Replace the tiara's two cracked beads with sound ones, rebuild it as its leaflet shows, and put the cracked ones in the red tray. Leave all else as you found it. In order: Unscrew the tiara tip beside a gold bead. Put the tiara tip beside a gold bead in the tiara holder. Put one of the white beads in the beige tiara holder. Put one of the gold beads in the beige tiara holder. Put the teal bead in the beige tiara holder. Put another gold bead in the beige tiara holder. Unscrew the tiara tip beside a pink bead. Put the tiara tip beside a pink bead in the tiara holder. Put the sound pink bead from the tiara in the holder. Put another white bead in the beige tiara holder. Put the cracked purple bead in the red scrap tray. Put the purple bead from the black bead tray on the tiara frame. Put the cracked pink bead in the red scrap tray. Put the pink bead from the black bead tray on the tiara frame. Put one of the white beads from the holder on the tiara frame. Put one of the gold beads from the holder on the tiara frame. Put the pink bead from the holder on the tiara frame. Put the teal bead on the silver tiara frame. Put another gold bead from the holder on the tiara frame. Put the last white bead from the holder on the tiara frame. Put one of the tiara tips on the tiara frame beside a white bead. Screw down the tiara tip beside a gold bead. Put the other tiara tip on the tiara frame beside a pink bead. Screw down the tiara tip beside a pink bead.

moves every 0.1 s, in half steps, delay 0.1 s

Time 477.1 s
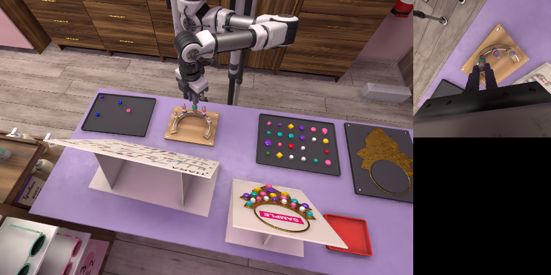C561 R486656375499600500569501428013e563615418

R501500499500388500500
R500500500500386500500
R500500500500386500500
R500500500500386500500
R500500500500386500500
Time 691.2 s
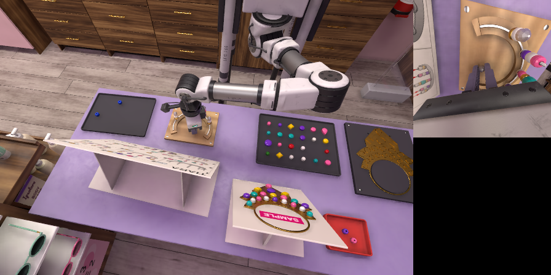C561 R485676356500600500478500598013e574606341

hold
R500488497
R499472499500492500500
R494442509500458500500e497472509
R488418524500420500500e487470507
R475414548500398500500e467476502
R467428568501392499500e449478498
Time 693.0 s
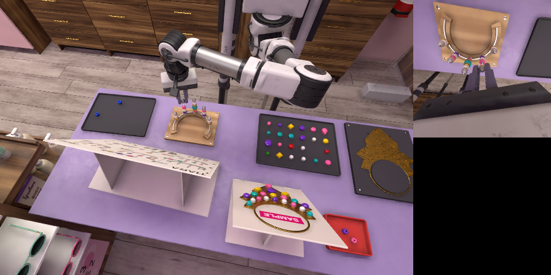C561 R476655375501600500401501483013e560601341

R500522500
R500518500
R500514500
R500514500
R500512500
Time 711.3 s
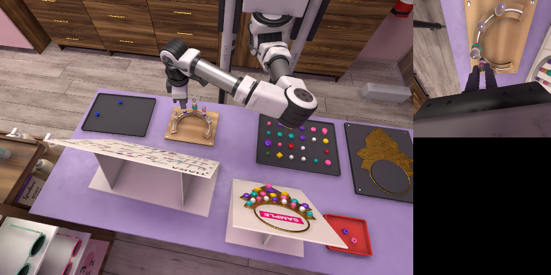C561 R476661375500600501495500400013e557616337

R499502501500520500500
hold
hold
hold
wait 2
R500498500500454500500
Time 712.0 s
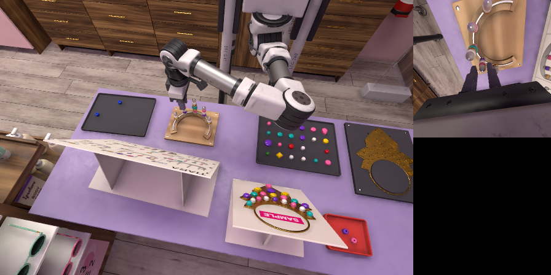C561 R475661375500600501482501402022e556618336

R500498500500410500500
R499498499500388500500
R500500500500388500500
R500500500500386500500e510456510
R500500500500386500500
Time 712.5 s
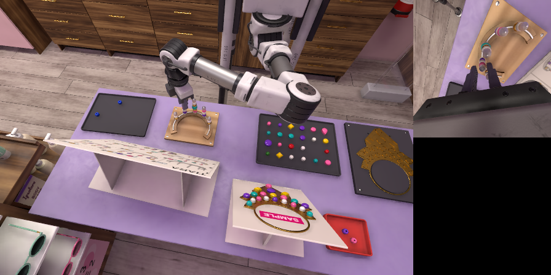C561 R475661375500600500557500418022e557612337

R500500500500386500500
R501500499500388500500
R501500499500388500500
R500500500500388500500e504488504
R500500500500386500500e504496501
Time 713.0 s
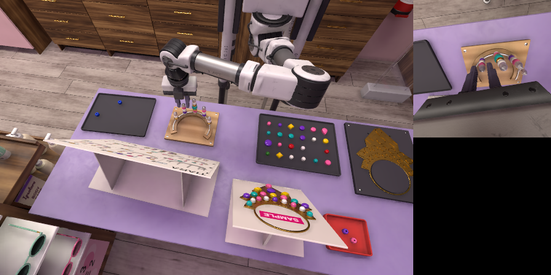C561 R476661374500600499600500504022e559601340

R500500500501386501500e500512497
R501500499500386500500e503500500
R500500500500388500500e501504499
R500500500500386500500e500500500
R499500501500386500500e501494501
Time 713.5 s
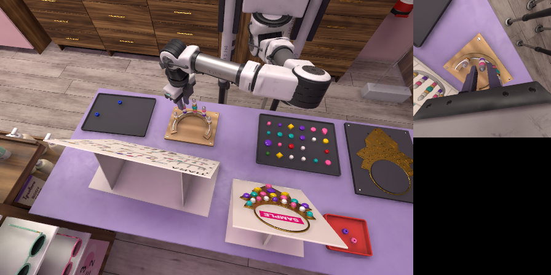C561 R476661375500600500551500586022e559601341

R500500500500386500500e500502500
R500500500500388500500e500494503
R500500500500388500500e500506497
R501500501500386500500e501496501
R500500503500386500500e501504499
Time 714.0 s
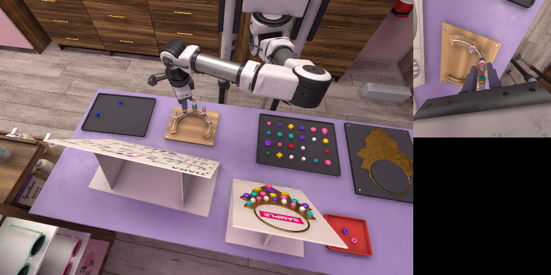C561 R476661375501600500456500590022e560601341

R500500500499386499500e500498500
R500500500499388499500e499494501
R500500500500386500500e500500500
R500500500500386500500e504494501
R500500500500386500500e499506499
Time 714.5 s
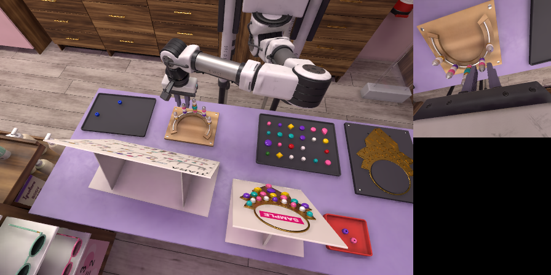C561 R476661375500600501401500511022e560600341

R500500500500388500500e499496501
R500500500500392500478
R500500497500420500500
R501500499500454500500
R501500499500482500500
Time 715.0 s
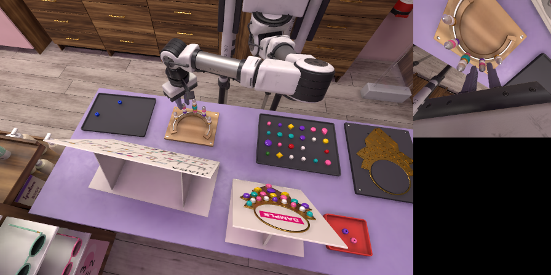C561 R476661375500600501426500433022e560597342

R500500500
hold
R499500501500500500500
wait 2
R500500500500544500500e498526490
R500500500500588500500
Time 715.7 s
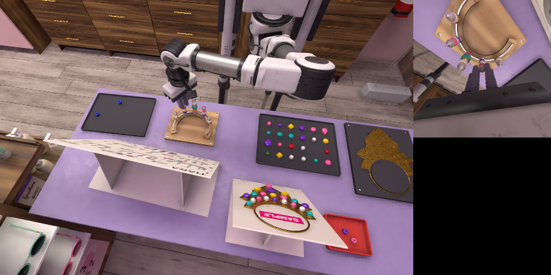C561 R476661375500600500430500429013e560596342

R499498501500612500500
R499498501500614500500
R499498501500614500500e491546486
R497500500500614500500
R497500500501614499500
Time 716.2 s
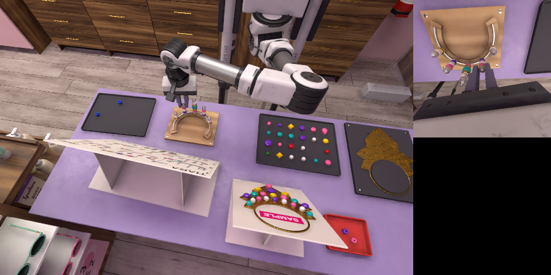C561 R476661375500600500401500510013e559606339

R499500501501612499500
R500500503501612501500
R500500503501614501500e490542493
R501500501500614500500e499520496
R500500500500614500500e500502500
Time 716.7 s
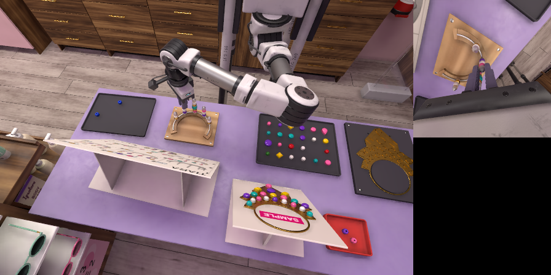C561 R476661375500600499455501589013e556616337

R500498500500614500500
R500498500500614500500e501492501
R500498500500612500500
R500500500500612500500e497504500
R500500500500614500500e501494501
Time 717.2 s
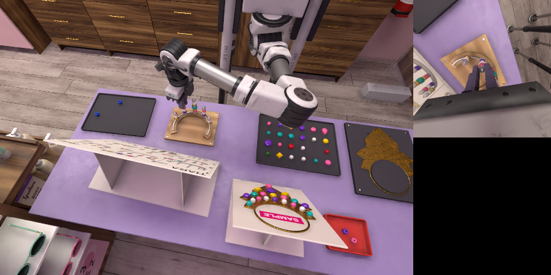C561 R476661375500600499550501586013e557616337

R500500500500614500500
R501500501500614500500e499510499
R500500500500614500500e501492501
R500500500500614500500
R500500500500612500500
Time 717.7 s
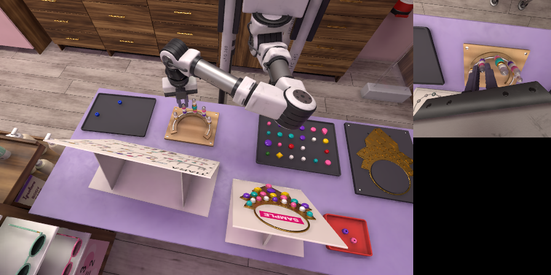C561 R476661375499600500600501504013e556616337

R500500500500612500500e499496501
R500500500500614500500
R500500500500614500500e497502500
R500500500500614500500e499494501
R500500500500612500500e501490501
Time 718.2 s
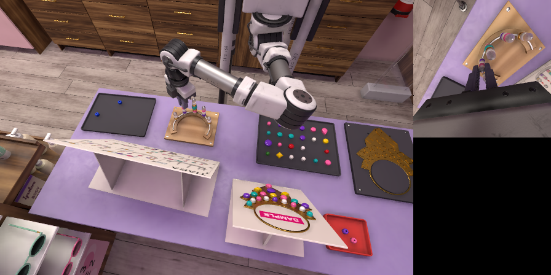C561 R476661375499600500558501418013e556617336

R500500500500608500515
R500498500500580500509
R500498500500546500500
R500498500499518501500
R500500500500506500500
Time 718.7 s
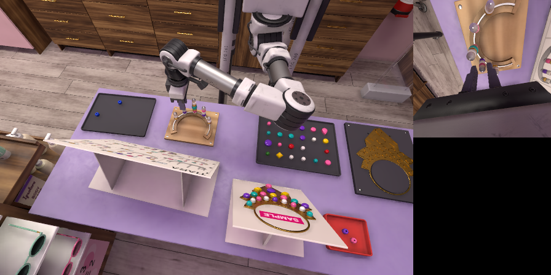C561 R475661375500600501485501401022e556618336

hold
hold
hold
hold
R500500500500456500500
R500500500500410500500
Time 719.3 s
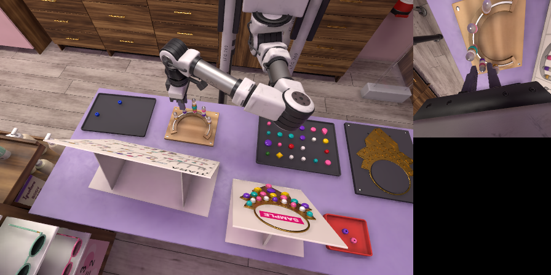C561 R475661375500600501482501402022e556619336

R500500500500388500500
R500502500500388500500
R500502500500386500500
R500500500500386500500
R500498500500386500500
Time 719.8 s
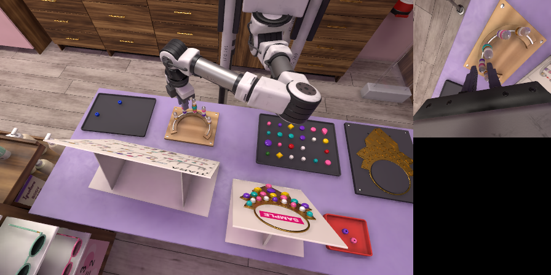C561 R476661374500600500565500424022e558611338

R500498500500386500500
R500500500500386500500
R500500500500388500500
R500500500500388500500e504488504
R500498500500386500500
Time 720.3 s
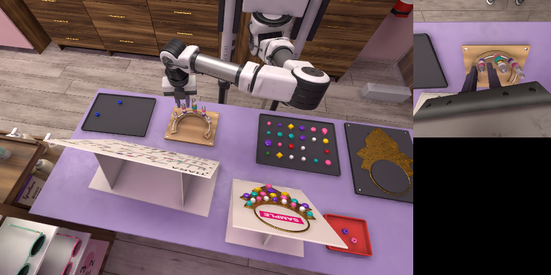C561 R476661375500600500599500514022e559601341

R500500500500386500500e500510497
R499500499499386501500e501502499
R500500500499388501500e500516494
R500500500500388500500e503500500
R500500500500388500500e503506497
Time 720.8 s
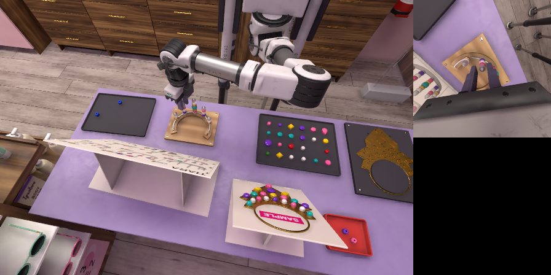C561 R476661375500600499542501591022e559601340

R500500500500386500500e500500500
R500500500500386500500e501494501
R500500500500386500500e501502499
R500500500500386500500
R500502503500386500500e500506497
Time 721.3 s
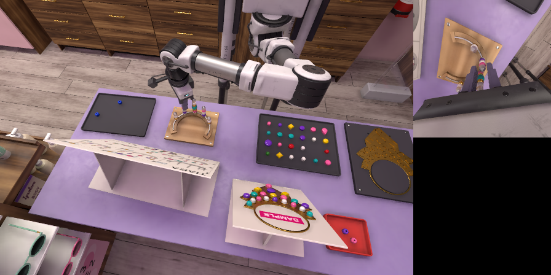C561 R476661375501600500447501585022e559601341

R501500501500388500500e499498501
R500500500500388500500e503506497
R501500499500386500500e501498501
R500500500500386500500e501496501
R500500500500386500500e500500500
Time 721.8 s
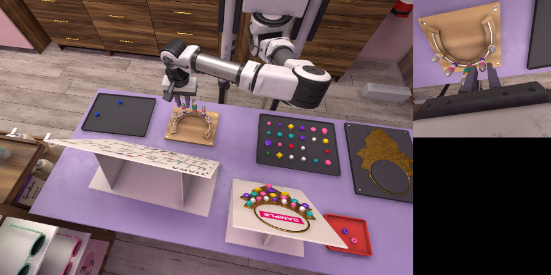C561 R476661375500600500400500501022e560601341

R500500500500392500478e500494503
R500500500500422500500
R500500500500454500500
R500500500500480500500
R500500500
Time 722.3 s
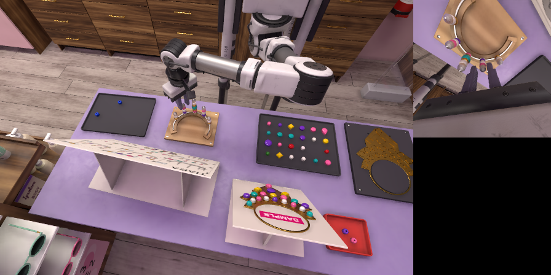C561 R476661375500600501428500431020e560598342

hold
hold
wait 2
R500500500500544500500
R500500500500588500500
R497500500500610500500e491546483
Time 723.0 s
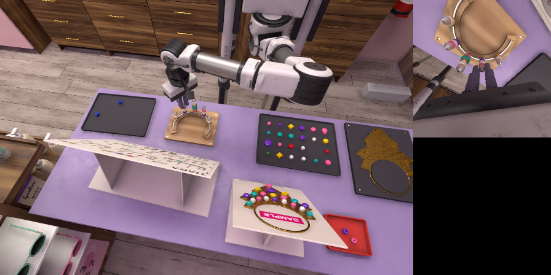C561 R476661375500600501417500444013e560599341

R499500501500610500500
R499500501500610500500
R499500501500610500500
R499500501500610500500e491544489
R499500501501610501500
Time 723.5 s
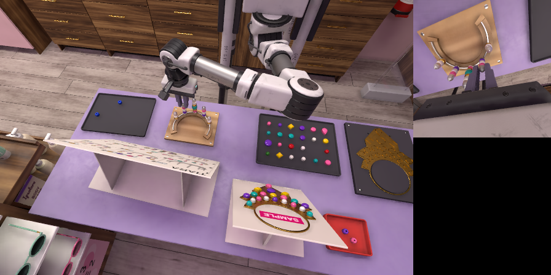C561 R476661375501600500407501537013e558609338

R500500500501610501500
R500500500501610501500
R501500501500612500500e500500500
R500500503500612500500
R501500501500610500500e500502500
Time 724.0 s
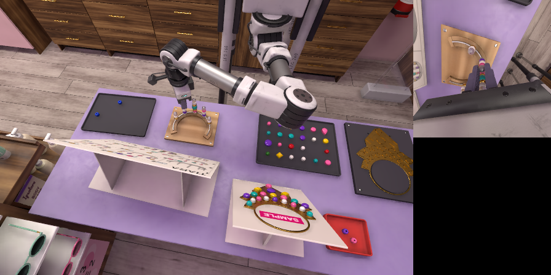C561 R476661375501600499478501598013e556616336

R500500500500610500500e504494501
R500500500501610499500
R500500500501610499500e499506499
R500500500500612500500e503496500
R500500500500612500500
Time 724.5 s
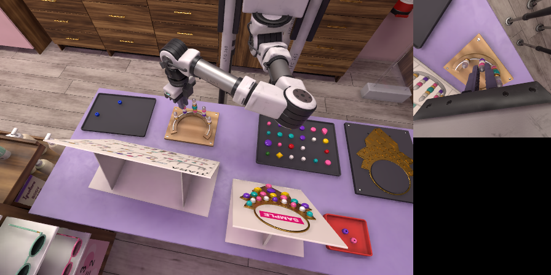C561 R476661375500600499568500573013e556617336

R500500500500610500500e499506499
R500500500501610499500e501492501
R500500500500612500500
R500498500500606500500
R500500500500578500500
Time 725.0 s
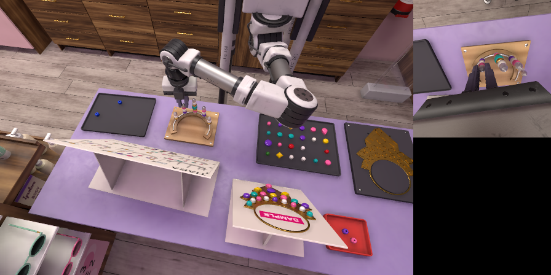C561 R476661375499600500599501485013e557616337

R500500500500546500514e501492501
R500500500500520500512
hold
R500500500500502500500
hold
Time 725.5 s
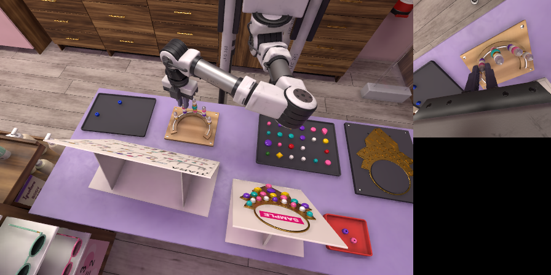C561 R476661375500600500590500457022e556617336

hold
hold
hold
R499468501
R500436503500500500540e502448510
R504414504500500500540e504438513
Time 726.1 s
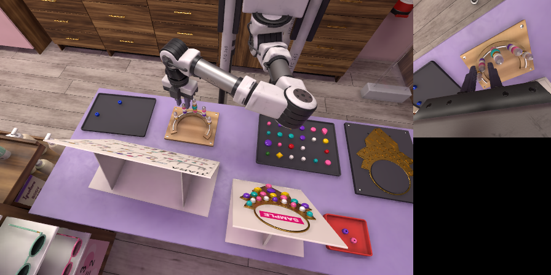C561 R476659375499600500590500457025e556616337

R511414508500500500540e509444514
R526418520500500500540e513456513
R536428532500500500529
R544448543
R546470548
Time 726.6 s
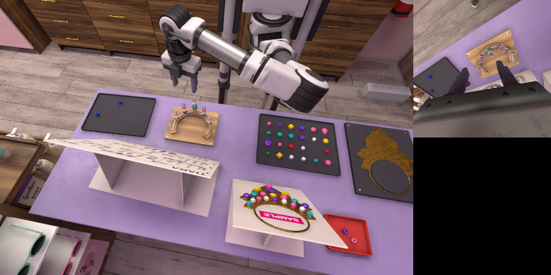C561 R480638379499600500590501457065e559602340

R540488539
R529496525
R516500513
hold
hold
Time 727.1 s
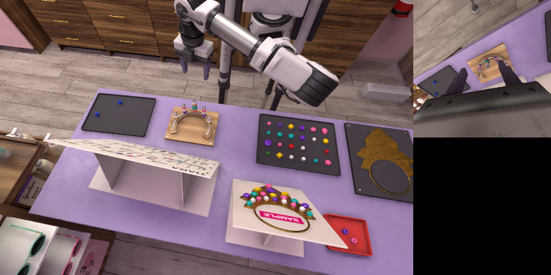C561 R489634387499600500590501457070e563600341

hold
hold
hold
hold
hold
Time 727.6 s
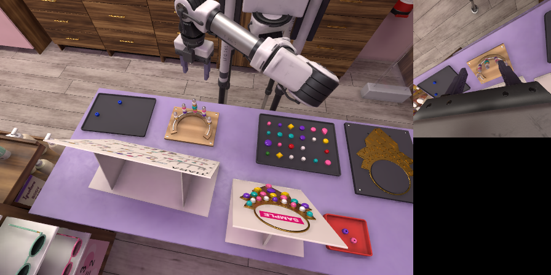C561 R489634387499600500590501457070e563600341

hold
hold
hold
hold
hold
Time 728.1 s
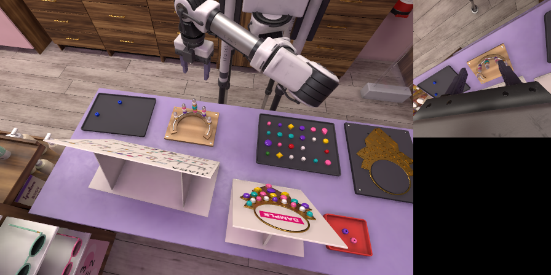C561 R489634387499600500590501456070e563600341

done
